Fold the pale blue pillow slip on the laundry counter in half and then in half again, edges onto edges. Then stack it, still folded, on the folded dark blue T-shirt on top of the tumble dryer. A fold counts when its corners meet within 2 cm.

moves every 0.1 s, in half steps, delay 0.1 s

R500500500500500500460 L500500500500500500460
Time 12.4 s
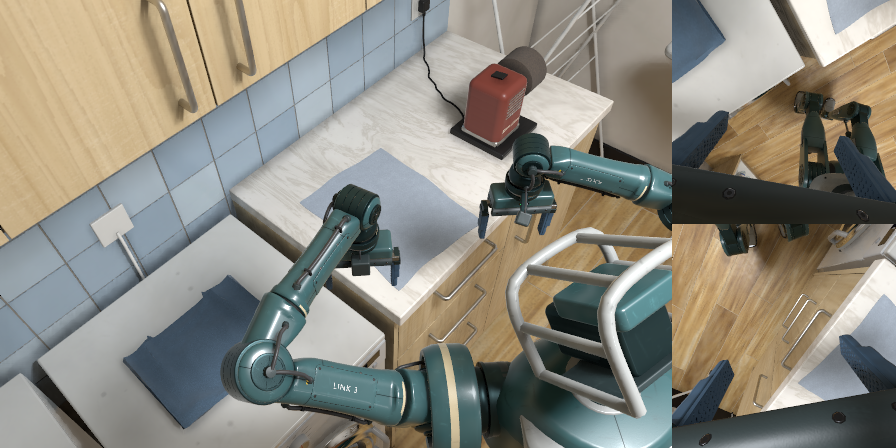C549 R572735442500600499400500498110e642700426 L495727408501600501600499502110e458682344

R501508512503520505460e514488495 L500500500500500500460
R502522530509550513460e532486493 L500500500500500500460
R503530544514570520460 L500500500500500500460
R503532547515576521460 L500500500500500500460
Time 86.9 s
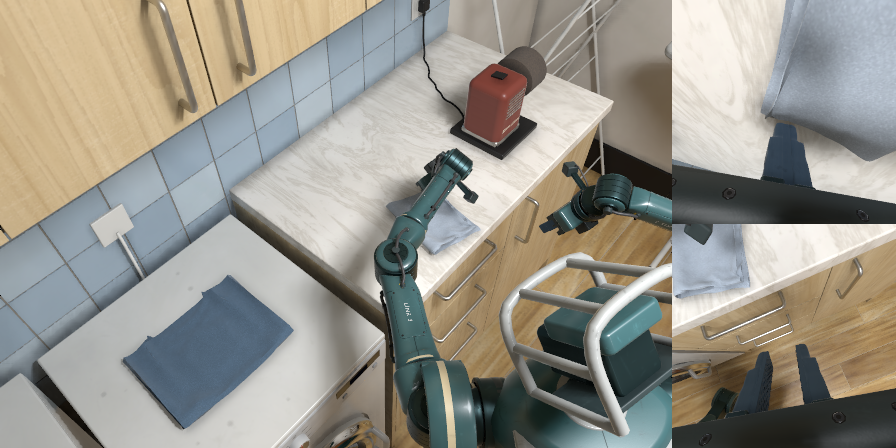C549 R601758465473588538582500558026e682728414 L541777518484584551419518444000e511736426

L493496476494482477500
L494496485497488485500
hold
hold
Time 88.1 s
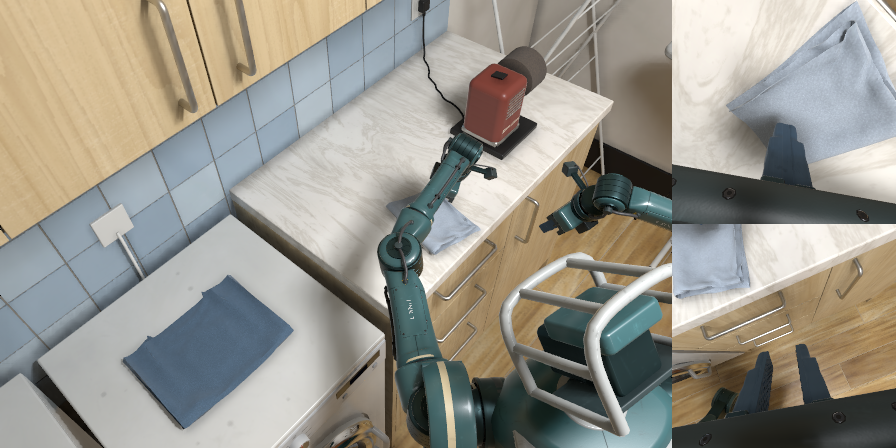C549 R601758465473588538582500558026e682728414 L547769499483596521475516404000e515730426

L509494453486446490540
L506502452489444491533
L504506453490444490500
L503508454490446490500
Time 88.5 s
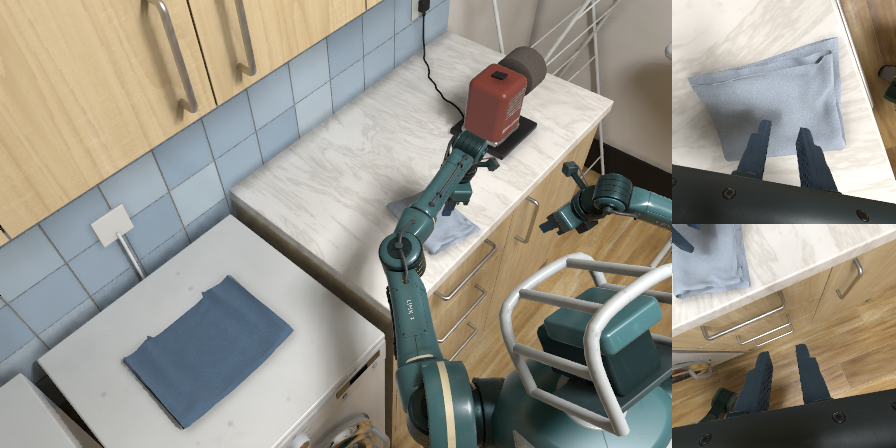C549 R601758465473588538582500558026e682728414 L548769490484598507511509401032e515731426

L501508456492446491500e471512496
L502508457494448492500e465504495
L501506463494456492500e468498495
L501502477497474495500e482492498
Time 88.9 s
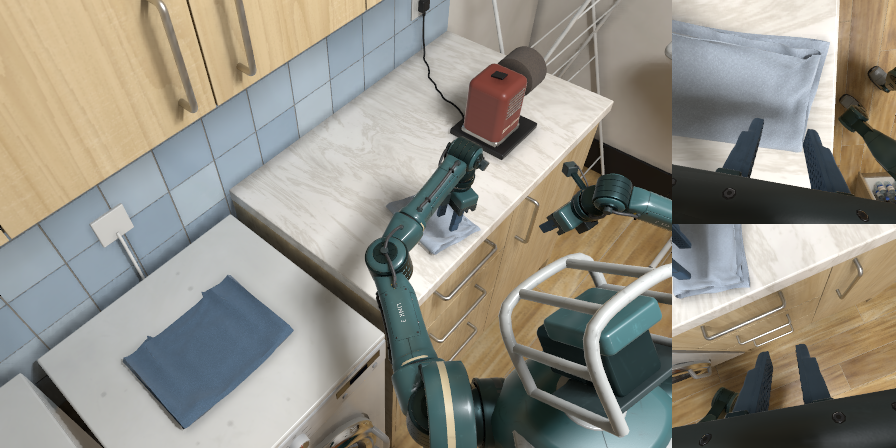C549 R601758465473588538582500558026e682728414 L548771481491600498548502412042e509733425

L500500493497490499500
hold
L500502500499500498500
hold
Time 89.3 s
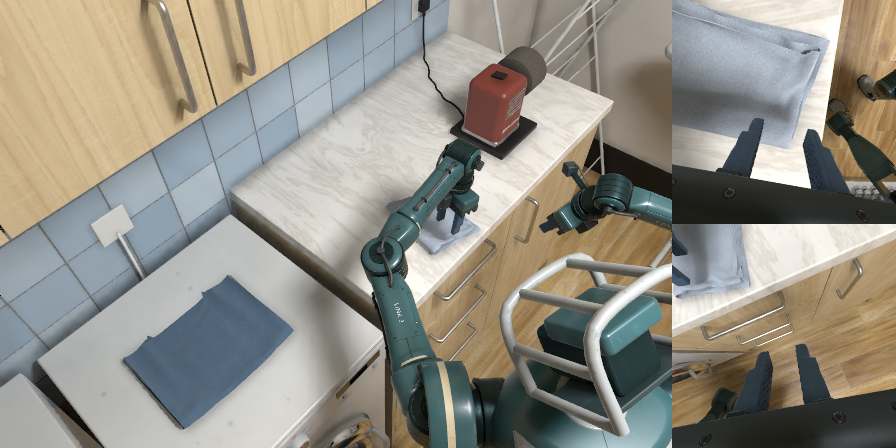C549 R601758465473588538582500558026e682728414 L548771479493600495555500416042e506732424

L501504502502500499500
L511522502508500497500
L519544504514500493500
L521552505516500491500
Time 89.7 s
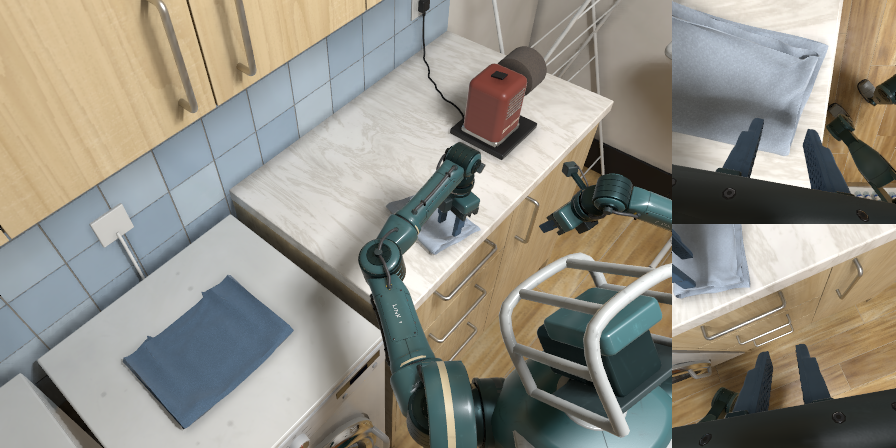C549 R601758465473588538582500558026e682728414 L551775480495600500555503416042e504735424

L521550505514500493500
L514542503509500496500
L506532501
L498518501
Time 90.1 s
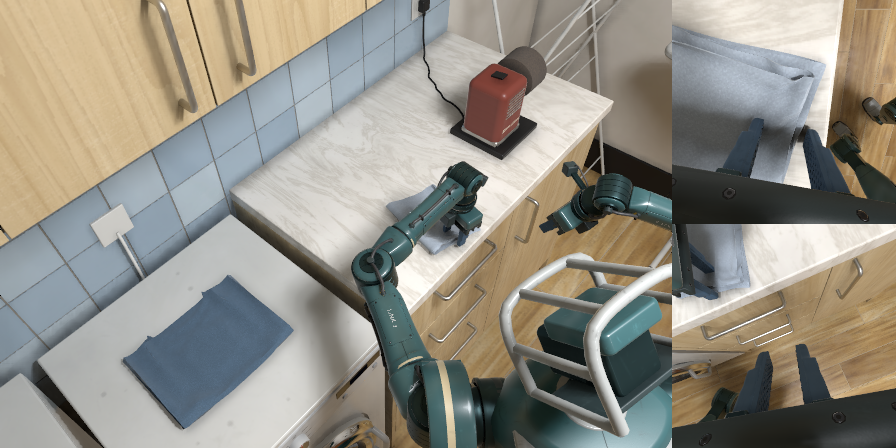C549 R601758465473588538582500558026e682728414 L554784480499600507555507417042e501740423

hold
hold
hold
L497504502500500500491
L496504505500500500483
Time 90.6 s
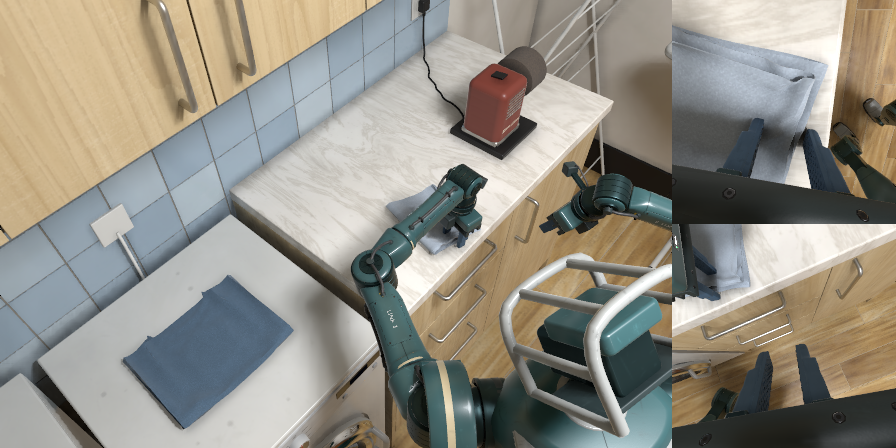C549 R601758465473588539582500558026e682728414 L553785480499600507555507417042e501741423

L495504506
L496506505500500500490
L496506505499500498490
L495506506499500498490
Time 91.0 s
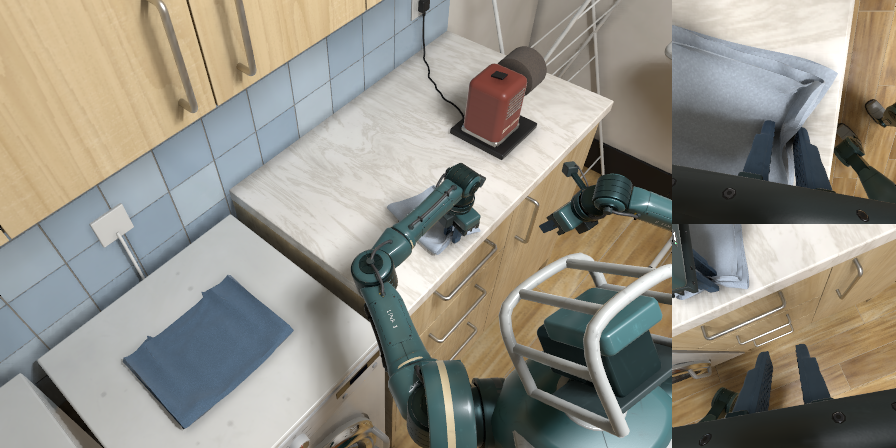C549 R601758465473588539582500558026e682728414 L552785482499600508555507417016e501741423

L495506506
L495506506498500501494
L496506508498500501495
L496508508
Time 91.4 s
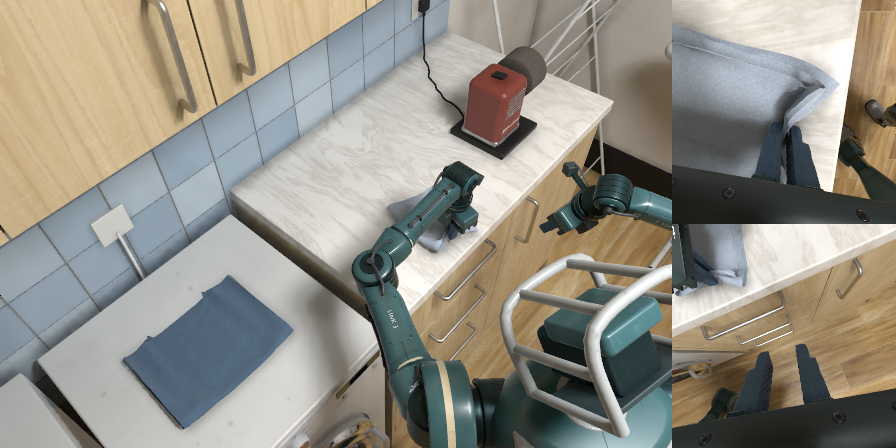C549 R601758465473588539582500558026e682728414 L552784483499600508555507417005e501741423

L496506505
hold
hold
L493486507
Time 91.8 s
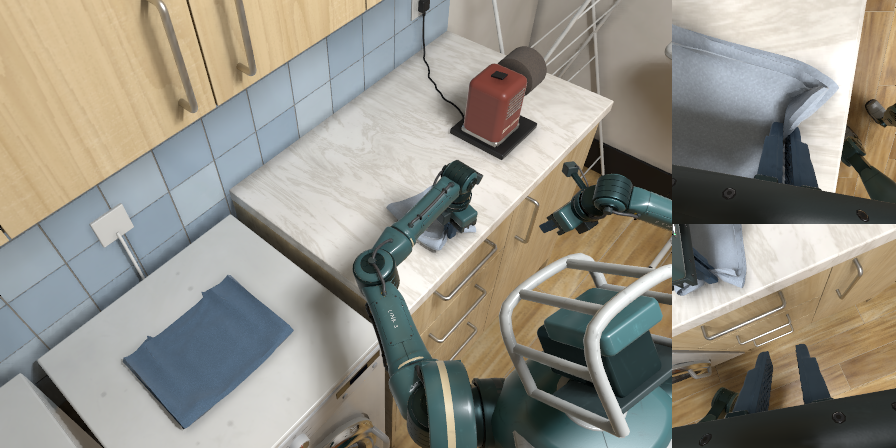C549 R601758465473588539582500558026e682728414 L551784484499600508555507417005e502741424

L489464515
L486436522
L483416524
L474404530
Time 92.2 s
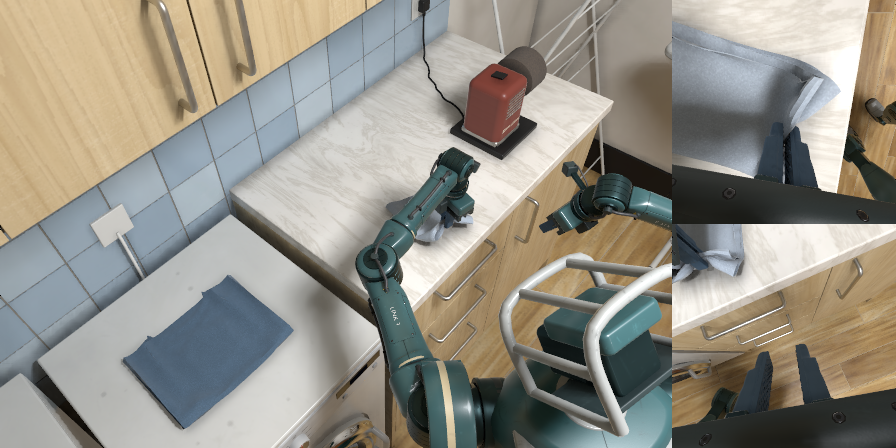C549 R601758465473588538582500558026e682728414 L548773488499600508555507417004e505735424

L468400531
L459400528500498500500
L453404523502496499500
L441412514502486499500
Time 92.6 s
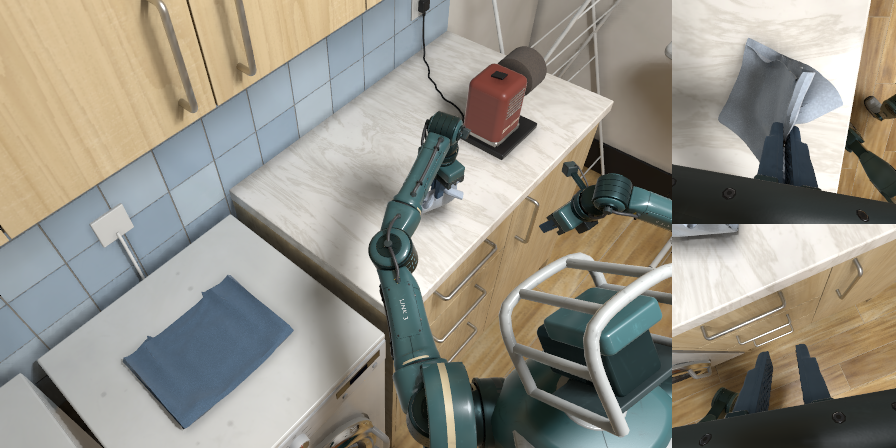C549 R601758465473588538582500558026e682728414 L541754493499600507556507417004e511725424

L435424501504476499500
L434440492504472499500e467466484
L443460488504472499500e455478484
L467480491503482501500
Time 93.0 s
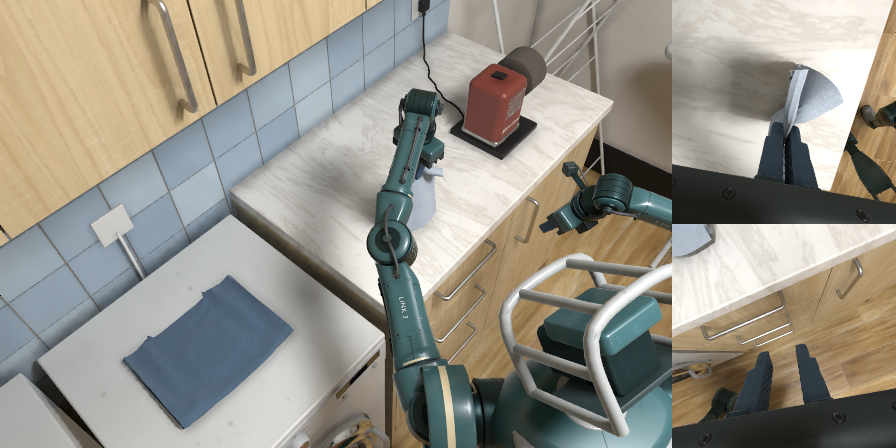C549 R601758465473588538582500558026e682728414 L527738493499599510571508430004e508715421

hold
L500500500500498500500
hold
hold
